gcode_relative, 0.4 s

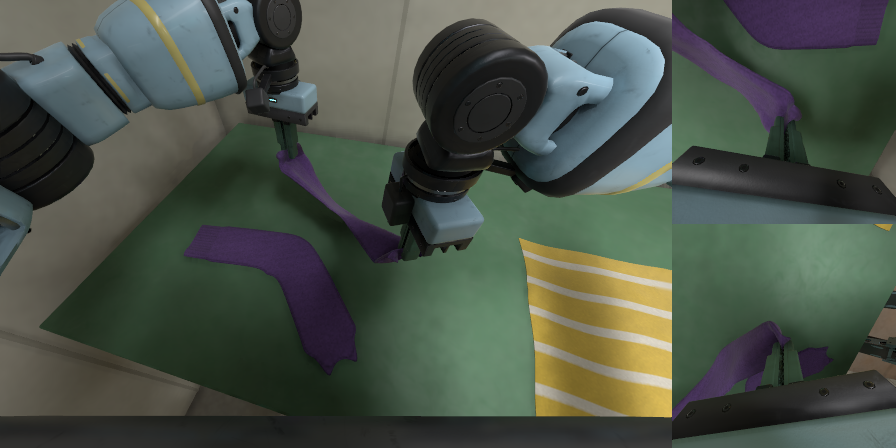R 400 -99 956, 0 -1 -100, -98 -19 0, 3. L 628 90 955, 0 0 -100, 38 92 0, 3. Base. Head 0 51. Camera 209 0 1245, 63 0 -78, 0 -100 0

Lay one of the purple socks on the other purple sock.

T1 G91 G1 X0.0 Y0.0 Z0.0 A0.0 B0.0 C0.0 S0.0
T2 G91 G1 X0.0 Y0.0 Z0.0 A0.0 B0.0 C0.0 S0.8
M100 (base) -24.4 -23.6 11.6
